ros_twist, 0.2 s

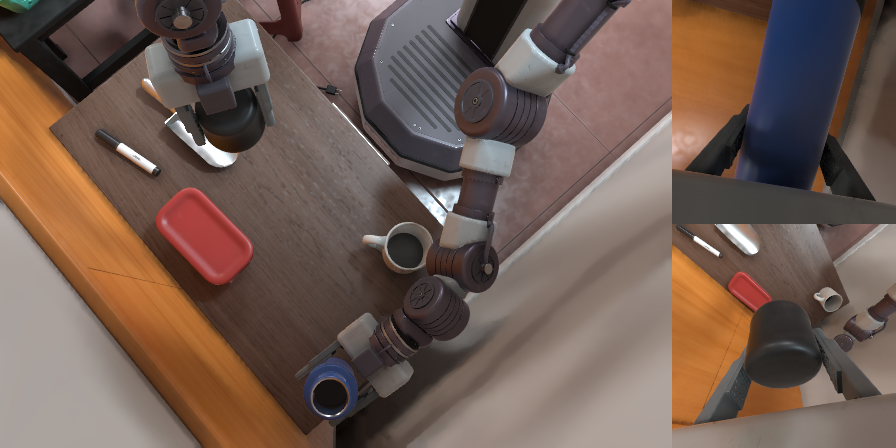R 639 56 434, 12 25 -96, -91 42 0, 71. L 791 366 150, 94 -6 -35, 6 100 0, 72. Camera 696 305 1178, -9 -11 -99, -75 66 0

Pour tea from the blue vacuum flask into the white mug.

right_twist: {linear: {x: -0.002, y: -0.001, z: 0.000}, angular: {x: 0.00, y: 0.00, z: 0.00}}
right_gripper: {position: 0.062}
left_twist: {linear: {x: -0.002, y: -0.002, z: 0.017}, angular: {x: 0.00, y: 0.00, z: 0.00}}
left_gripper: {position: 0.063}
